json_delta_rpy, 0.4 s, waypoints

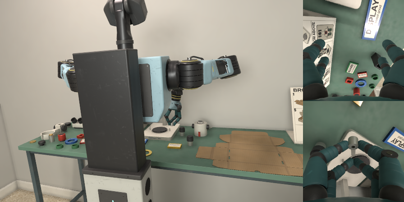R 443 -69 887, -4 23 -97, -52 83 22, 11, tips 19 -14 130, 19 13 131, -19 5 130, -19 -6 130. L 438 200 960, 0 0 -100, -98 -18 0, 99, tips 19 58 131, 19 -57 131, -19 -57 131, -19 57 131. Base. Camera -711 -336 1262, 93 30 -20, 29 -95 -7

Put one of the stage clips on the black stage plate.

{"right": {"position": {"x": 39.7, "y": 15.7, "z": 1.8}, "rotation": {"roll": 5.3, "pitch": -10.7, "yaw": 24.7}, "grip": 0.00, "thumb": {"thumb_x": 0.0, "thumb_y": 9.4, "thumb_z": -3.5}, "index": {"index_x": 0.0, "index_y": -15.8, "index_z": -6.7}, "middle": {"middle_x": 0.0, "middle_y": -13.6, "middle_z": -6.7}, "ring": {"ring_x": 0.0, "ring_y": 13.6, "ring_z": -6.8}}, "left": {"position": {"x": 0.0, "y": 0.1, "z": -0.4}, "grip": 0.89, "thumb": {"thumb_x": 0.0, "thumb_y": 0.1, "thumb_z": 0.0}, "index": {"index_x": 0.0, "index_y": -0.4, "index_z": -0.1}, "middle": {"middle_x": 0.0, "middle_y": 0.7, "middle_z": 0.6}, "ring": {"ring_x": 0.0, "ring_y": 0.3, "ring_z": -0.1}}, "base": {"forward": 0.0, "left": -0.1, "turn_left": 0.0}}
